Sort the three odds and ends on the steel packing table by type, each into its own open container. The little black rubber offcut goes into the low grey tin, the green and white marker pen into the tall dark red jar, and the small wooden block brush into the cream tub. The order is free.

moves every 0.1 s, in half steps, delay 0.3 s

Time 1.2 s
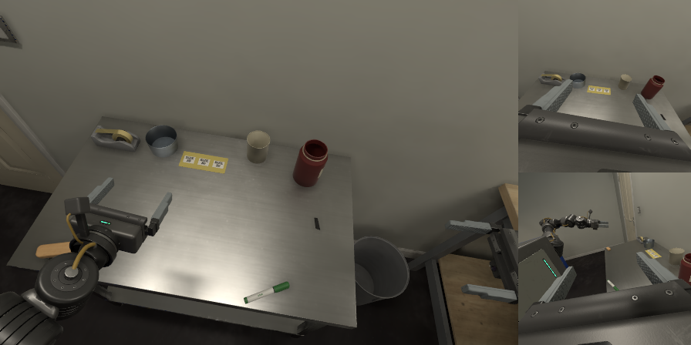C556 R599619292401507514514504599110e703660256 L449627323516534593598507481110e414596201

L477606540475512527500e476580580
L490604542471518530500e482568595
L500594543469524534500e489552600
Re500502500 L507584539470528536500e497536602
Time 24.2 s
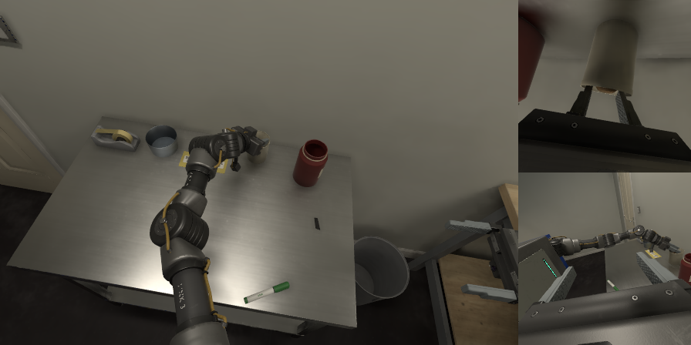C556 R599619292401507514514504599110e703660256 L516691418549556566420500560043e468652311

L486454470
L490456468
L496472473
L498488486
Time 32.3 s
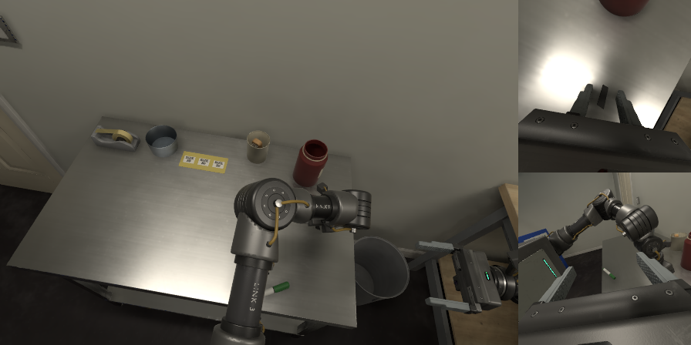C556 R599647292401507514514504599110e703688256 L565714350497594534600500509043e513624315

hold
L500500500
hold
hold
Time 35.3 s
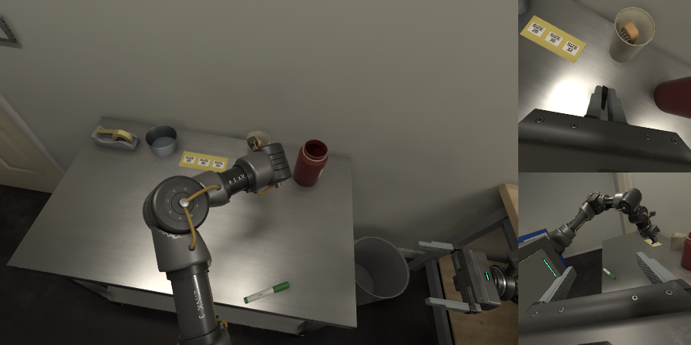C556 R599647292401507514514504599110e703688256 L508691381490584553599502515012e472615308

L398490553512496504500
L401490552512496502500
L399490551512498502500e458536490
L396492552512498502500e463536492
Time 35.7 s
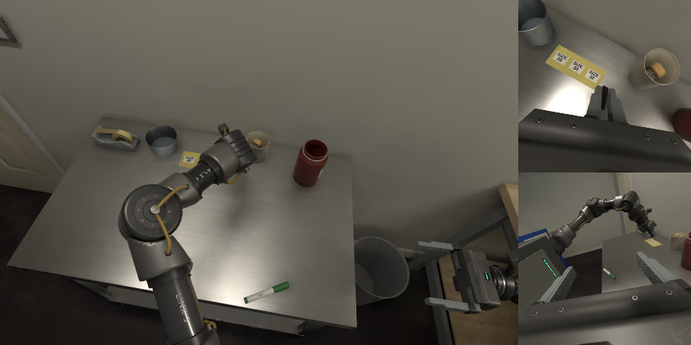C556 R599647292401507514514504599110e703688256 L487689392488580558599502517012e460620305

L396496552512496502500
L397496555514496503500
L398498553514496503500
L398498553514496503500
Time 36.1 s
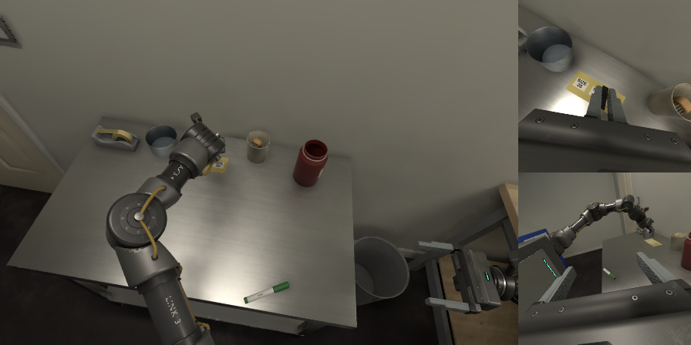C556 R599647292401507514514504599110e703688256 L464687405486575565598502520012e452627303

L398500553516496504500
L397504555519496503500
L403508553519496503500
L422510543521496504500
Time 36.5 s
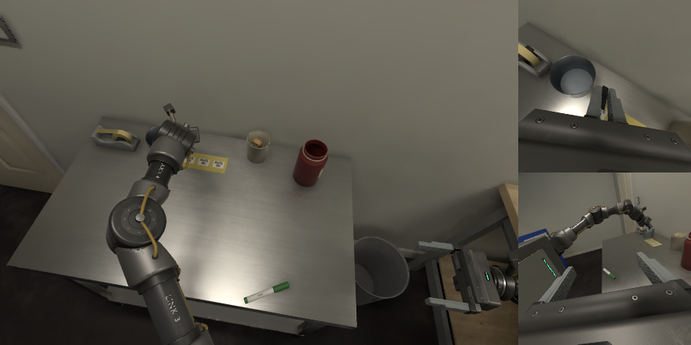C556 R599647292401507514514504599110e703688256 L446687414483569570597502522012e451632304

L445510532521496504500
L470506518
hold
hold
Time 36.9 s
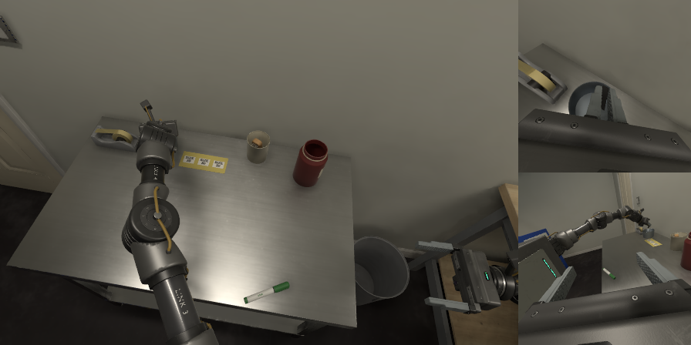C556 R599647292401507514514505599110e703688256 L427688424479559578597501525012e455642308

hold
hold
L503514499
L504530497
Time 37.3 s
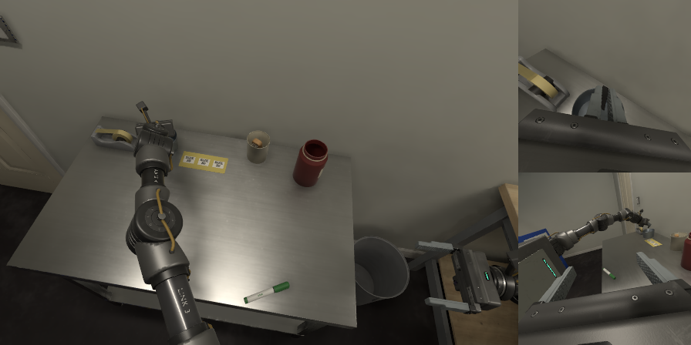C556 R599647292401507514514504599110e703688256 L425689426478556580597500526012e455646309

L504552497503500499500
L501564498
L500564500
L500552500
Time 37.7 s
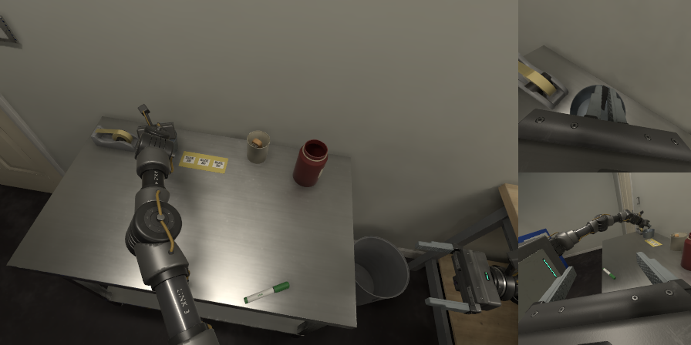C556 R599647292401507514514504599110e703688256 L425693426478556580597500526012e455647309

L502534501
L501520498
L501508498
hold
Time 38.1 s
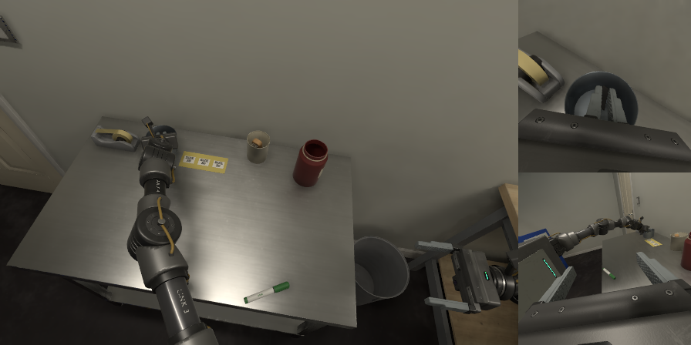C556 R599647292401507514514505599110e703688256 L425705426479555580597499526012e454654309

L500500500
hold
hold
L500500500500500500517
hold
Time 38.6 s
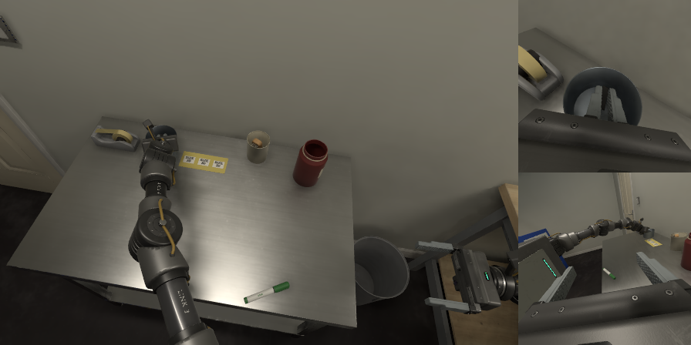C556 R599647292401507514514504599110e703688256 L425706425479555581597499526012e454656309

hold
hold
L503492495
L505482487
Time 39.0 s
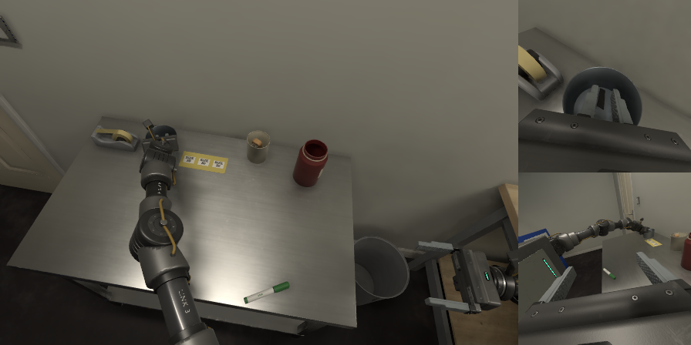C556 R599647292401507514514504599110e703688256 L425706425479555581597499526028e454656309

L507462474
L510438460
L515420445
L522412435
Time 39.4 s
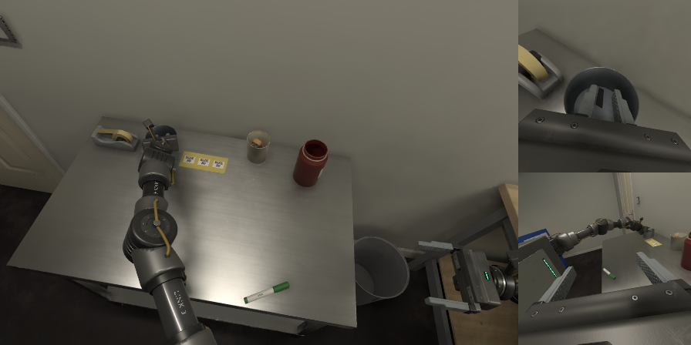C556 R599647292401507514514505599110e703688256 L426704424479555581597500526029e452654308

L528418424498500499540
L534432414498500499540
L533454416498500499540
L529472427500502500540
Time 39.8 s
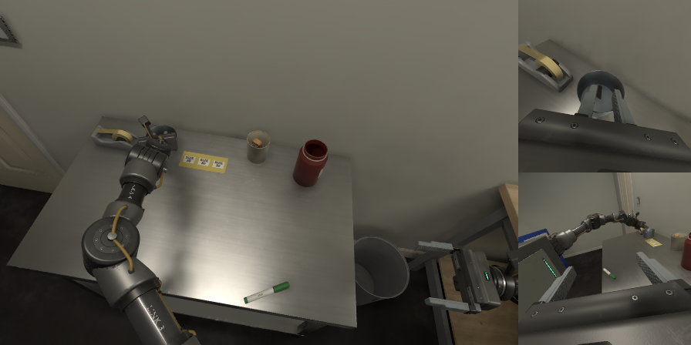C556 R599647292401507514514504599110e703688256 L430688412479555581597499526029e438642297

L519488451498502499527
L508498477498500499500
hold
hold
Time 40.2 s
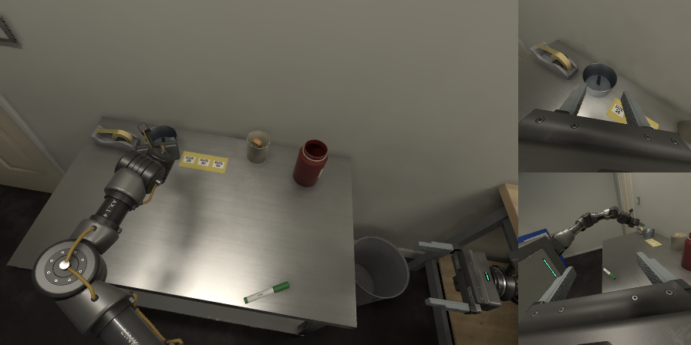C556 R599647292401507514514504599110e703688256 L435680396479555581597500525070e427636284

hold
R491474500500500500460
R481452501498500499460
R467444503487500495460 L500500500
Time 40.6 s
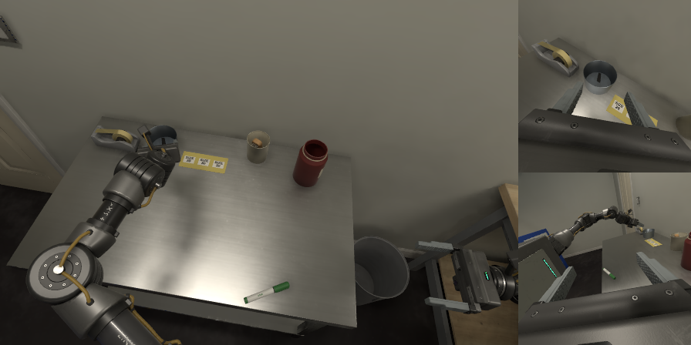C556 R599647292401507514514505599110e703688256 L436680395479555581597499526075e426636282

R458454503471500491466
R459466501463502490500
R466480500461504489500
R470488500462504487500
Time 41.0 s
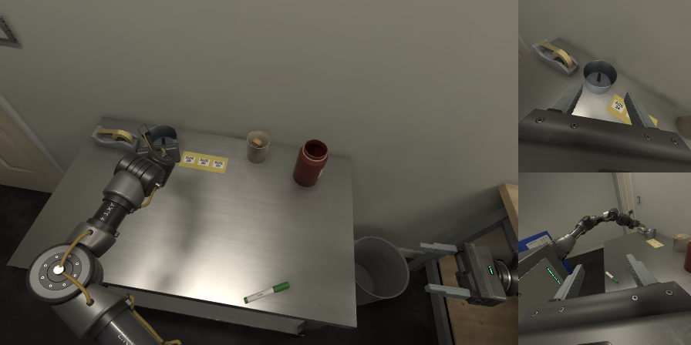C556 R595639293401510513514510598070e701682264 L436680395479556580597499526075e426636282

R470492500462504487500
R470494502462506487500
R467496503462508487500
R465498502462510487500
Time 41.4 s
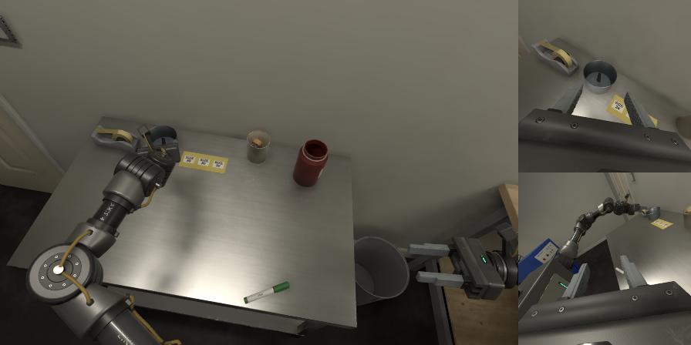C556 R588635293403521511518536592056e695669274 L436680395479555581597499526075e426636282

R466500500462510487500
R465502502462510487500
R465504502463510485500
R463508501463512485500
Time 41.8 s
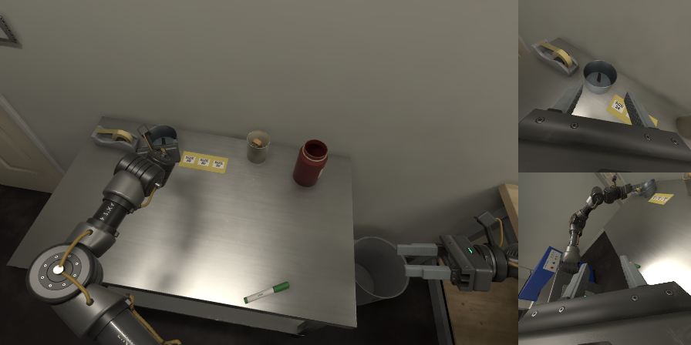C556 R581634293406532509527557577056e689659281 L436680395479555580597499526075e426636282

R462508500464514486500
R462512503464514486500e468454515
R462514503465514484500e468452513
R462516503465516484500e463458515
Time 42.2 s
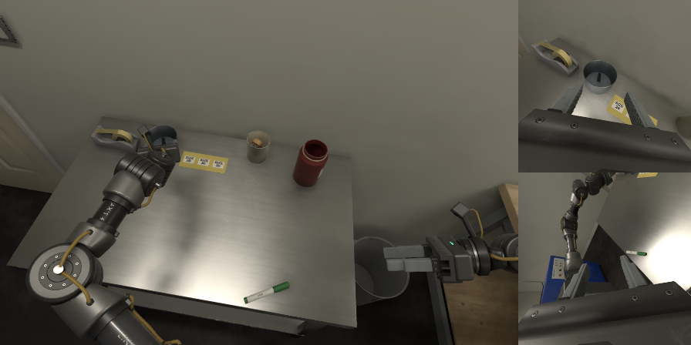C556 R573635294410543506539573557056e681649287 L436680395479555580597499526075e426636282

R462518500467518485500e458466516
R463522501467518485500e464458508
R462524503467520485500e465458507
R464526504468520483500
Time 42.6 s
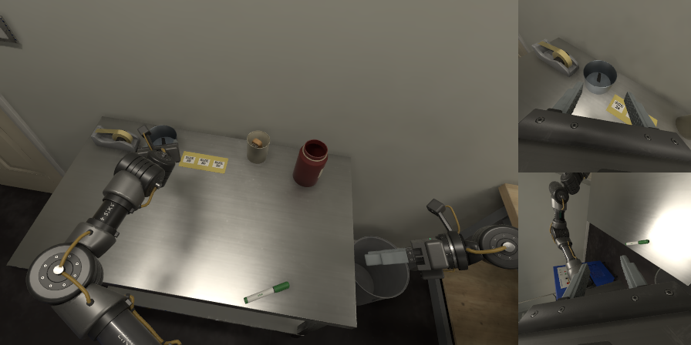C556 R565638295415553503551579533056e673641291 L436680395479555581597499526075e426636282

R463528501468520483500e457468509
R463530501468522483500e461464505
R465534502470522484500e459472506
R468536501471524483500
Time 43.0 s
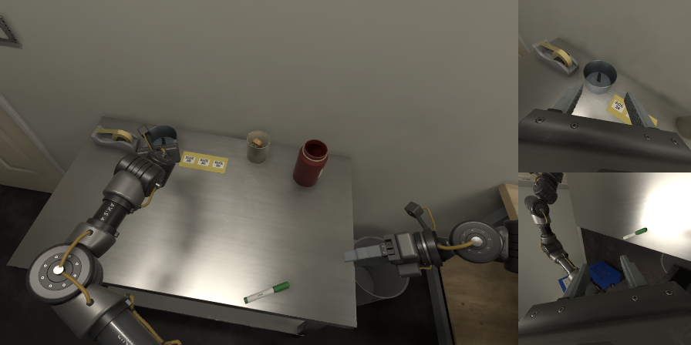C556 R557644296423564500564577503056e663632293 L436680395479555581597499526075e426636282

R468540501471524483500
R468542501473524483500e454480506
R470546502473524482500e460480504
R472550501473526482500e454488506
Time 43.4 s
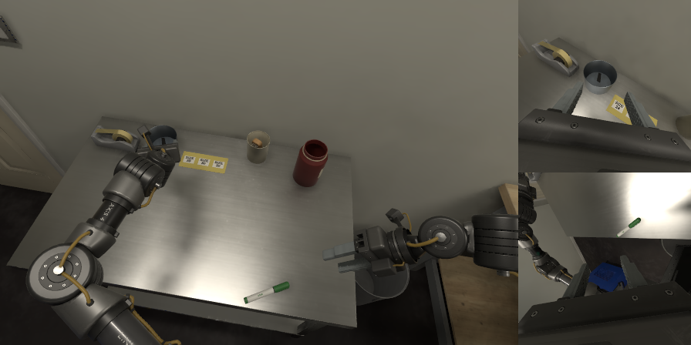C556 R551651296430571498570569480056e657628295 L436680395479555581597499526075e426636282

R472552501475526483500
R474554502475528483500
R474558502476528481500e453492503
R477562501478528482500e456492502
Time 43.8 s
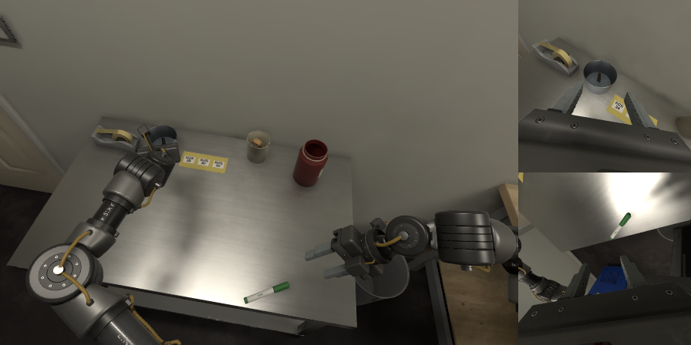C556 R544662296439579495571552452056e645625297 L436680395479555581597499526075e426636282

R479562501481528481500
R484566501481530481500
R484572501479532480500e453514505
R487574500481532481500e456510502
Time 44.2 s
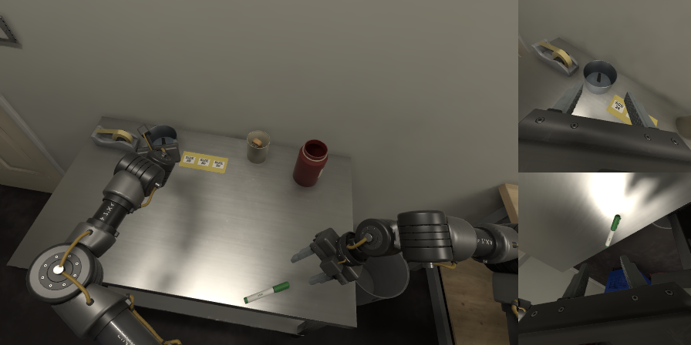C556 R539674297449585492565533432056e635625298 L436679395479555581597499526075e426636282

R489576499482530479500e453516503
R494580499483530480500e456532506
R496580500485530481500e461538507
R497566501489524486500
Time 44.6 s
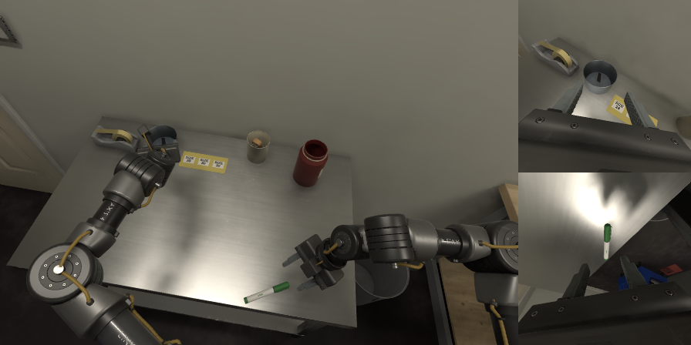C556 R536689297459591490551514415056e625629299 L436680395479556580597499526075e426636282

R499544502492518489500
R501522498
hold
hold
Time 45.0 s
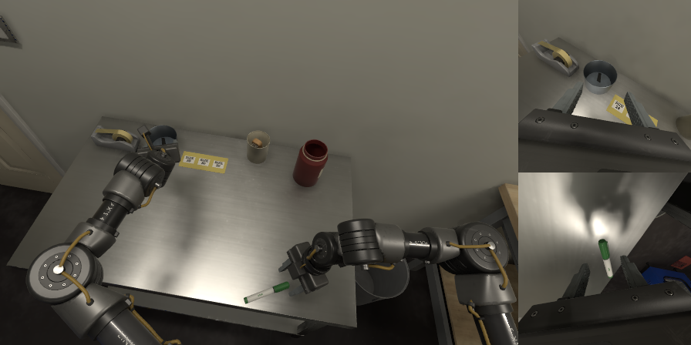C556 R535702297467594488538502407056e620634300 L436680395479556580597499526075e426636282

hold
hold
R502522501
R504544502501500498500
R504550502
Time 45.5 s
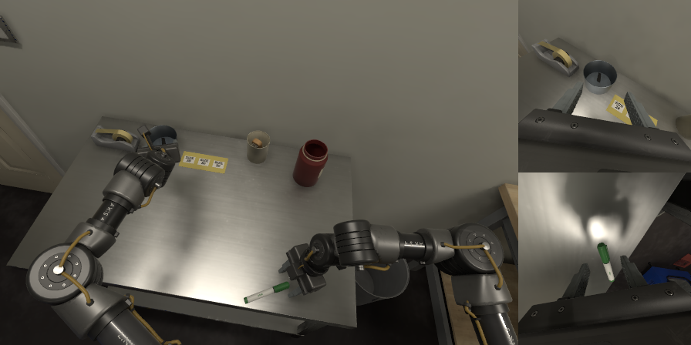C556 R535704297468594488535500406056e618636300 L436680395479555581597499526075e426636282

R502536501
R500524500
R500514500
R500508500
